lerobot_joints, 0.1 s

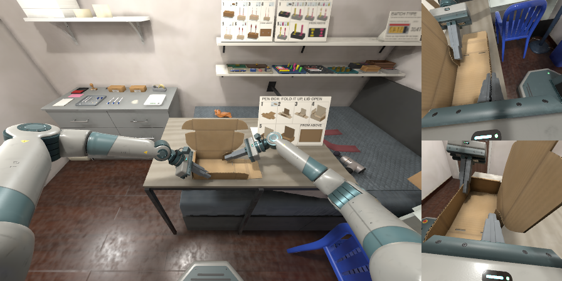R joints 44 35 -50 80 -72 64 -72, 644 -92 36, 0 86 -50, 100 0 0, 0. L joints 82 39 -113 110 -82 24 -33, 529 16 42, 1 -71 -70, -100 0 -2, 2. Torso joints 752. Base. Head 0 43. Camera 139 0 642, 73 0 -68, 0 -100 0
{"right_j1.pos": 44.2, "right_j2.pos": 35.5, "right_j3.pos": -50.3, "right_j4.pos": 80.3, "right_j5.pos": -71.6, "right_j6.pos": 64.2, "right_j7.pos": -71.7, "right_grip.pos": 0, "left_j1.pos": 82.4, "left_j2.pos": 39.3, "left_j3.pos": -112.6, "left_j4.pos": 110.4, "left_j5.pos": -82.4, "left_j6.pos": 24.1, "left_j7.pos": -33.0, "left_grip.pos": 2, "t1.pos": 751.8, "forward.pos": 0.0, "left.pos": 0.0, "turn_left.pos": 0.0, "pan.pos": 0.1, "tilt.pos": 42.9}

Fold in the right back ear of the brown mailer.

{"right_j1.pos": 44.2, "right_j2.pos": 35.5, "right_j3.pos": -50.2, "right_j4.pos": 80.3, "right_j5.pos": -71.6, "right_j6.pos": 64.1, "right_j7.pos": -71.7, "right_grip.pos": 0, "left_j1.pos": 82.3, "left_j2.pos": 39.3, "left_j3.pos": -112.6, "left_j4.pos": 110.3, "left_j5.pos": -82.1, "left_j6.pos": 24.5, "left_j7.pos": -33.3, "left_grip.pos": 0, "t1.pos": 751.8, "forward.pos": 0.0, "left.pos": 0.0, "turn_left.pos": 0.0, "pan.pos": 0.0, "tilt.pos": 43.0}
